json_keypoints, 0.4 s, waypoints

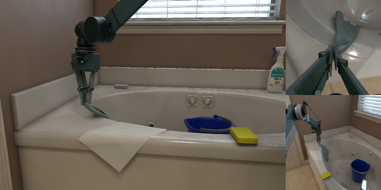R 1120 259 581, 0 2 -100, -84 -54 -1, 4. Camera 130 692 847, 78 -59 -23, -60 -80 0
{"arm": {"points": [1120.3, 255.7, 701.0, 1130.4, 265.1, 581.2, 1110.1, 252.2, 580.8]}}

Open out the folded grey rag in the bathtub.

{"arm": {"points": [1118.9, 382.3, 664.7, 1132.0, 414.8, 549.4, 1115.8, 400.2, 545.6]}}
